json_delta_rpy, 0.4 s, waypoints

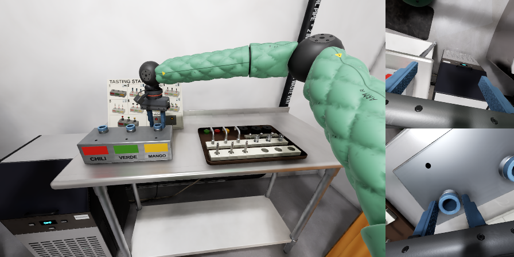R 752 84 1056, 0 0 -100, 31 95 -1, 43. L 485 515 1200, 0 0 -100, 0 100 0, 110. Base. Head -6 27. Camera 151 -4 1343, 88 -10 -46, -10 -99 0

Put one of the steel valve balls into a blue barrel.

{"right": {"position": {"x": 0.7, "y": -15.7, "z": 31.8}, "rotation": {"roll": 0.1, "pitch": -0.2, "yaw": 0.0}}, "left": {"position": {"x": -0.8, "y": 0.1, "z": 0.2}}, "base": {"forward": -0.1, "left": 0.2, "turn_left": 0.0}, "head": {"pan": 0.2, "tilt": 0.0}}
